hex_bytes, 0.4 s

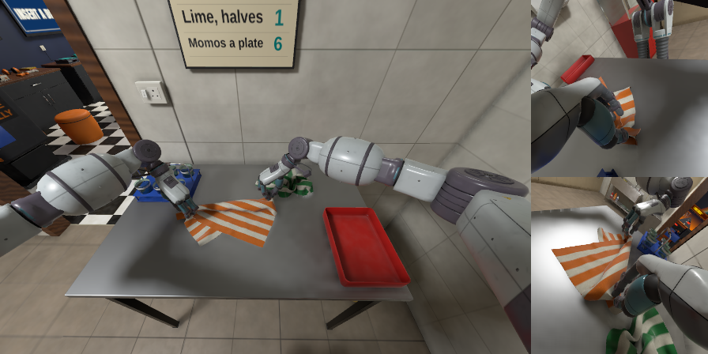R 22 590 519, 0 100 0, -100 0 -9, 0, tips 23 54 151, 34 68 154, 5 65 153. L -326 580 426, 0 100 0, -86 0 50, 32, tips 21 -32 153, 30 -85 155, 6 -84 155. Base. Head 0 43. Camera 1501, 0 68 73, 100 0 0

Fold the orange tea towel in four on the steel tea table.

800800800800800800FFF8008008008008008008008008007C171961B7FF7FC7D5AD580284D8008007C37FF8007B87F8800800800800800
